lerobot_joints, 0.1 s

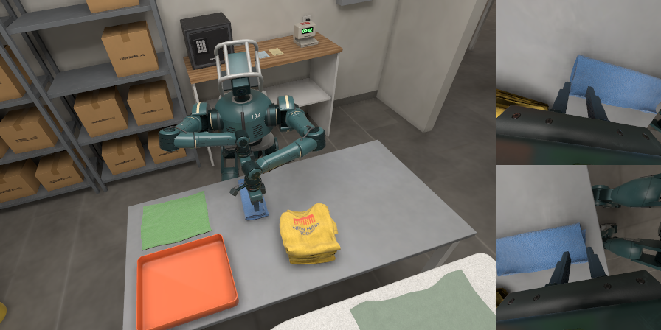R joints 111 16 -98 122 -74 78 1, 290 -4 871, 0 0 -100, -98 -20 0, 30. L joints 102 16 -98 81 -78 87 -14, 496 35 874, 0 0 -100, -98 -20 0, 30. Torso joints 256. Base. Camera 1266 86 1818, -74 -6 -68, 0 100 -9
{"right_j1.pos": 110.7, "right_j2.pos": 16.1, "right_j3.pos": -97.9, "right_j4.pos": 121.8, "right_j5.pos": -74.0, "right_j6.pos": 78.0, "right_j7.pos": 0.9, "right_grip.pos": 28, "left_j1.pos": 102.1, "left_j2.pos": 16.1, "left_j3.pos": -98.0, "left_j4.pos": 81.1, "left_j5.pos": -77.8, "left_j6.pos": 87.4, "left_j7.pos": -14.3, "left_grip.pos": 27, "t1.pos": 256.0, "forward.pos": 0.0, "left.pos": 0.0, "turn_left.pos": 0.0}

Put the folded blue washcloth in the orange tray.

{"right_j1.pos": 110.6, "right_j2.pos": 16.1, "right_j3.pos": -98.1, "right_j4.pos": 122.0, "right_j5.pos": -74.5, "right_j6.pos": 77.7, "right_j7.pos": 1.2, "right_grip.pos": 44, "left_j1.pos": 101.8, "left_j2.pos": 16.2, "left_j3.pos": -98.0, "left_j4.pos": 81.0, "left_j5.pos": -77.7, "left_j6.pos": 87.3, "left_j7.pos": -14.5, "left_grip.pos": 44, "t1.pos": 255.9, "forward.pos": 0.0, "left.pos": 0.2, "turn_left.pos": 0.0}
